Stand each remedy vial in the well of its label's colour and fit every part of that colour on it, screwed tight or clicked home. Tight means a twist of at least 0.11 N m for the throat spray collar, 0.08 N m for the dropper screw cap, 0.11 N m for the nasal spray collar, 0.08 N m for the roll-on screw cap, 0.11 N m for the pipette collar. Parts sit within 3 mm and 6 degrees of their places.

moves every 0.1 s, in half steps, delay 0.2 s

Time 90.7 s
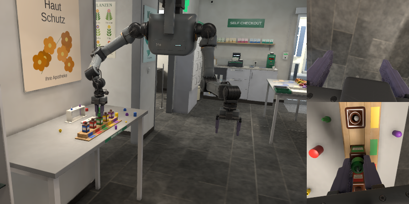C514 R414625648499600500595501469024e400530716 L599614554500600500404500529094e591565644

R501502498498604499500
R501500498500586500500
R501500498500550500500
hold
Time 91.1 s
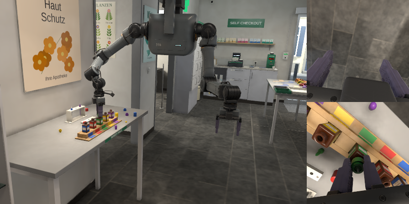C514 R414625648500600500540500408024e404534718 L599615554500600500404500529094e591565644

hold
hold
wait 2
R501500498
R501500496
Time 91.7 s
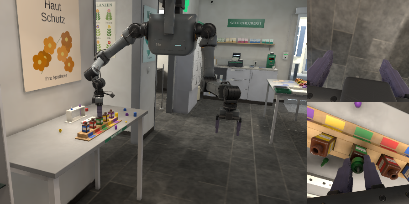C514 R414625648500600500519500402024e405536718 L599615554500600500404500529094e591565644

hold
hold
R501500498498502499515
R501500498498502499509
hold
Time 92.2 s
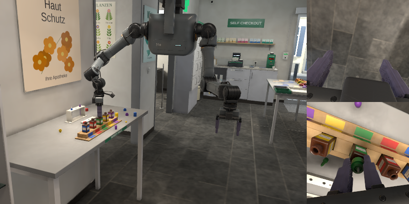C514 R414625648500600501519501402024e405536718 L599615554500600500404500529094e591565644

hold
hold
hold
R500500500500480500500
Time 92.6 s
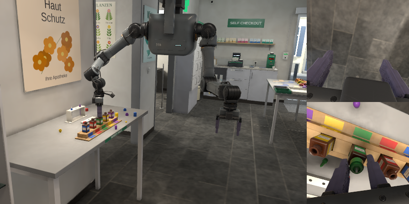C514 R414625648500600500518500402033e405536718 L599614554500600500404500529094e591565644

R500500500500446500500
R500500500500418500500
R500500500500400500500
R500500500500392500500
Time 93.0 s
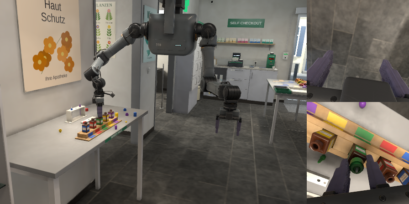C514 R414625648500600500544500410033e403534717 L599614554500600500404500529094e591565644

R499500502500390500500
R498500499500390500500
R498500501500390500500
R500500500500390500500
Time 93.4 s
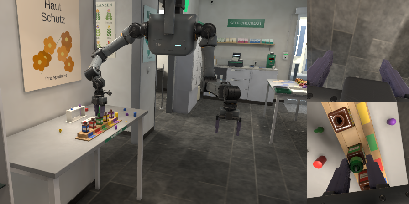C514 R414625648500600500592500461033e401530716 L599614554500600500404500529094e591565644

R500498500500390500500
R498498499500390500500
R498500499500390500500
R500500500500390500500
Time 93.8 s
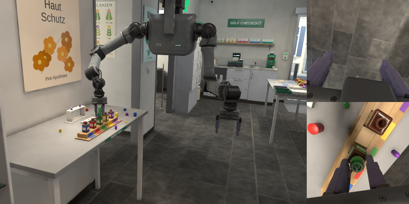C514 R414625648500600500585500552033e397526714 L599614554500600500404500529094e591565644

R501500498500390500500
R500500500500390500500
R500500500500388500500
R500500500500388500500
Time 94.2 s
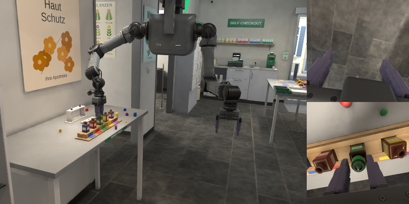C514 R413625648500600500518500598033e396523712 L599614554500600500404500529094e591565644

R500500500500390500500
R502500501500390500500
R501498498500390500500
R500498500500390500500
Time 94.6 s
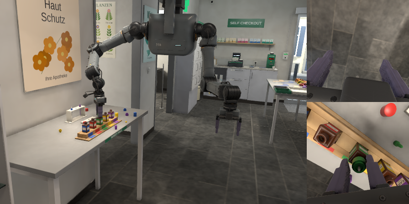C514 R413625648500600500447500585033e395521711 L599614554500600500404500529094e591565644

R500500500500390500500
R500500500500390500500
R500500500500390500500
R500500500500388500500
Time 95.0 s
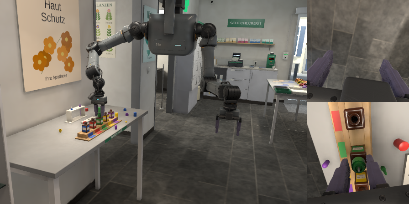C514 R414624648500600500401500516033e393519709 L599614554500600500404500529094e591565644

R500500500501388498500
R500500500501396498500
R499500502500408500500
R500500500500434500467
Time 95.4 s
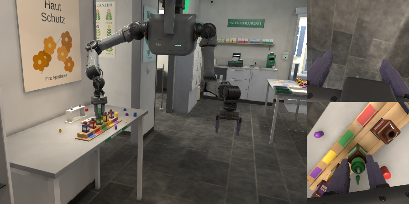C514 R414624648500600500423500437033e393517708 L599614554500600500404500529094e591565644

R500500500500470500500
hold
hold
hold
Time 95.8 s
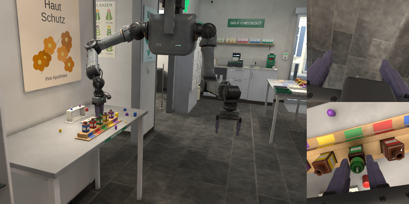C514 R414624648500600500462500408033e392516707 L599614554500600500404500529094e591565644

hold
R500500500500520500500
R500500500500554500500
R500500500500582500500
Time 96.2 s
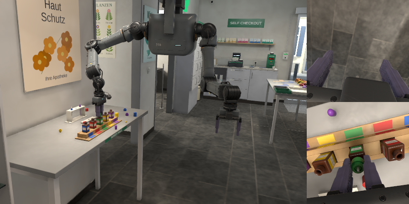C514 R414624648500600500460500409024e392516707 L599614554500600500404500529094e591565644

R501500498500600500500
R501500498500610500500
R502500501498612499500
R502500501498612499500
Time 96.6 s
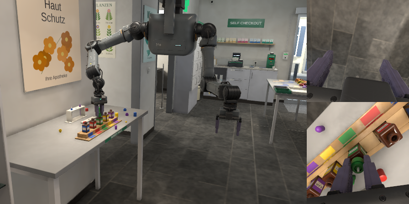C514 R413624648500600500418500443024e393517708 L599615554500600500404500529094e591565644

R502500499500614500500
R502500499501614498500
R502500499499612498500
R504500499498612499500
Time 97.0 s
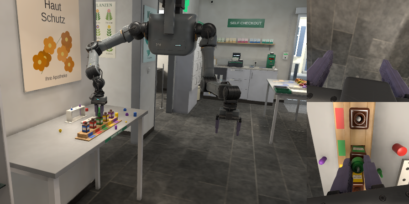C514 R413625648499600500407499536024e394520710 L599614554500600500404500529094e591565644

R504500499500612500500
R502500499499612498500
R502500499499614498500
R503500497499614498500
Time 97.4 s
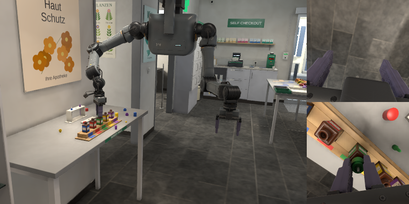C514 R413625648499600501456499590024e395522711 L599615554500600500404500529094e591565644

R503500497498612499500
R503500497498612499500
R503500497498614499500
R501500496498614499500
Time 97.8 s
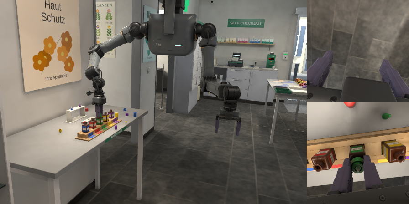C514 R413625648499600501549500587024e397525713 L599615554500600500404500529094e591565644

R501500496498612499500
R501500496498612499500
R501500496498612499500
R501500498498612499500
